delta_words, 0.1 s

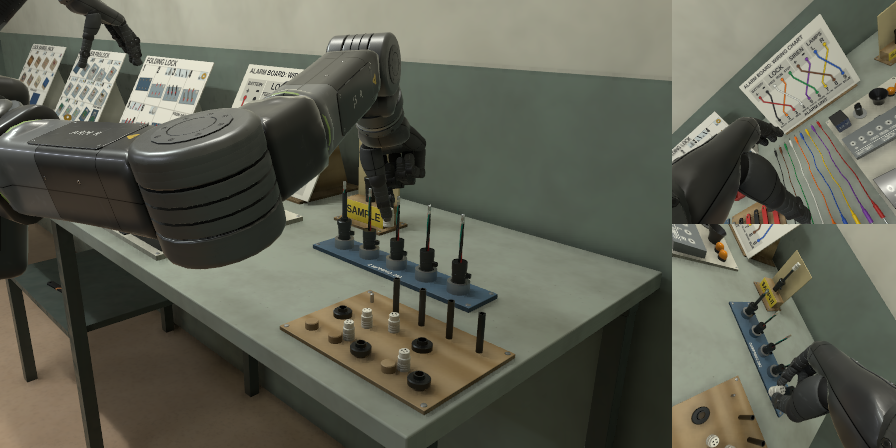R 71 250 800, 13 99 -4, 27 0 96, 2, tips 15 34 124, 16 58 126, 7 45 63, -10 43 56, -22 42 51. L -467 92 1320, 0 100 0, -74 0 -68, 96, tips 15 12 123, 21 -106 124, 4 -106 125, -13 -107 122, -28 -104 102. Base. Camera 1197, 0 32 95, 100 0 0

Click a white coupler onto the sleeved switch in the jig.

R left 12 up 9 away 44 cw 4 close 2t501509497i500491497r500500500l501499501 L right 1 away 1 tipaway 0 B500500500
